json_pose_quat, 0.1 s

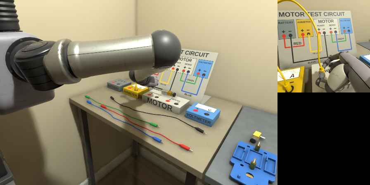R 574 -101 103, 44 62 -65, 81 -58 0, 2, tips 14 29 90, 17 48 92, 6 38 53, -8 36 47. Base. Camera -87 -581 404, 71 58 -39, 64 -77 1
{"arm": {"position": [0.574, -0.101, 0.103], "rotation": [0.193, -0.807, -0.416, -0.372], "gripper": 0.002, "thumb": [0.014, 0.029, 0.090], "index": [0.017, 0.048, 0.092], "middle": [0.006, 0.038, 0.053], "ring": [-0.008, 0.036, 0.047]}, "base": [0.000, 0.000, 0.000]}

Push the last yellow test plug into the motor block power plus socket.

{"arm": {"position": [0.591, -0.100, 0.081], "rotation": [0.205, -0.797, -0.407, -0.397], "gripper": 0.000, "thumb": [0.016, 0.042, 0.083], "index": [0.019, 0.034, 0.083], "middle": [0.006, 0.037, 0.053]}}
